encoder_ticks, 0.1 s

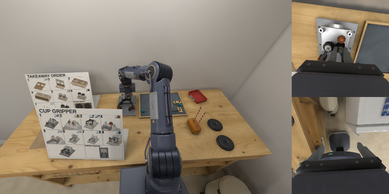R joints -39 18 -3 97 -16 77 41, 373 -49 254, 0 0 -100, 0 -100 0, 110. L joints 86 33 -38 70 31 65 -36, -88 709 72, -1 0 -100, 100 -2 -1, 20. Torso joints 530. Base. Head 84 45. Camera -21 84 687, 8 70 -71, 99 -11 0
1608,2255,2014,3151,1871,2929,2512,110,3022,2425,1616,2849,2399,2792,1642,20,530,0,0,2048,3003,2559

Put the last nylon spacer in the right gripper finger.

1609,2254,2013,3151,1871,2929,2511,110,3021,2424,1618,2858,2400,2791,1638,0,530,0,0,2048,3002,2559
